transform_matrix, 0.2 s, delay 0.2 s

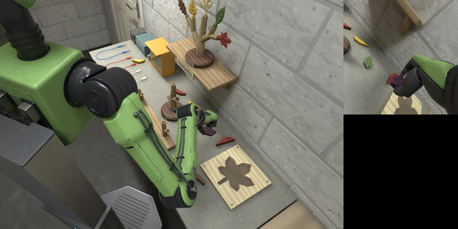R 388 -364 182, 0 -19 -98, 91 -41 7, 20, tips 15 22 125, 15 70 125, 6 45 63, -10 43 55. Base. Camera -216 -450 986, 59 25 -77, 40 -92 0
matrix: 0.417 0.909 -0.004 0.388 0.893 -0.410 -0.186 -0.364 -0.170 0.074 -0.983 0.182; gripper: 0.020; thumb: 0.015 0.022 0.125; index: 0.015 0.070 0.125; middle: 0.006 0.045 0.063; ring: -0.010 0.043 0.055
base: 0.000 0.000 0.000

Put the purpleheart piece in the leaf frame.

matrix: 0.556 0.824 -0.111 0.354 0.801 -0.566 -0.197 -0.424 -0.225 0.021 -0.974 0.138; gripper: 0.005; thumb: 0.016 0.034 0.122; index: 0.016 0.058 0.122; middle: 0.006 0.045 0.062
